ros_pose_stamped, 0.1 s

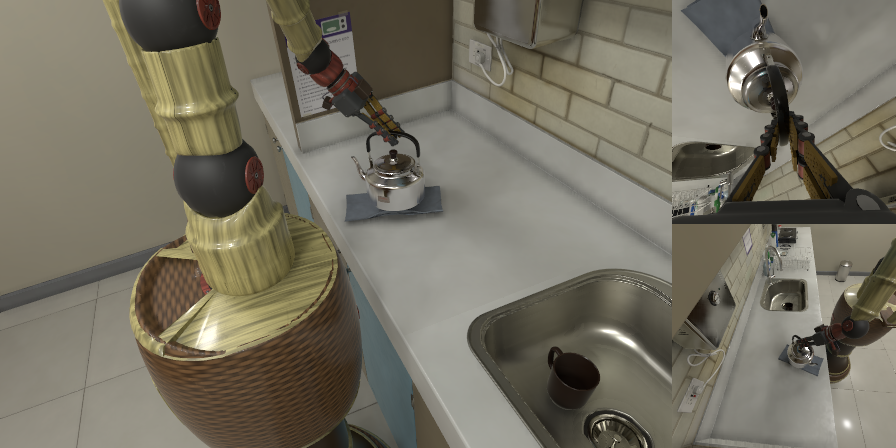R 458 343 1117, 55 -23 -80, 66 71 25, 13. Camera 59 -608 1654, 17 77 -61, 94 -32 -15
pose: {position: {x: 0.4580, y: 0.3433, z: 1.1166}, orientation: {x: 0.384, y: 0.868, z: 0.007, w: 0.314}}
gripper: {position: 0.0134}

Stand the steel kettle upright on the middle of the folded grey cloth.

pose: {position: {x: 0.4545, y: 0.3433, z: 1.1090}, orientation: {x: 0.384, y: 0.868, z: 0.007, w: 0.314}}
gripper: {position: 0.0002}
